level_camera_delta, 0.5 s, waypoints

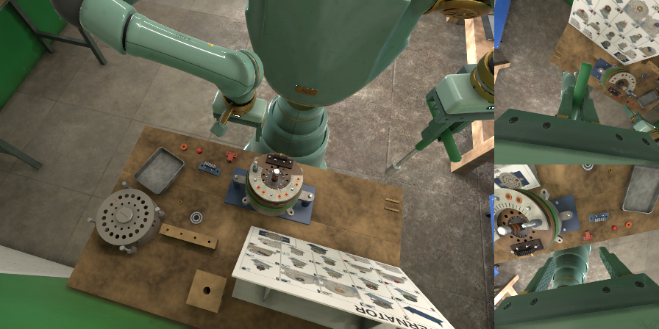R -14 608 364, 0 100 -1, -97 0 26, 82. L 317 402 238, 0 100 0, -100 0 -7, 14. Base. Camera 1574, 0 91 41, 100 0 0

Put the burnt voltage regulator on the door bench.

R601497445500500500500 L500499500500500500486 B500500500
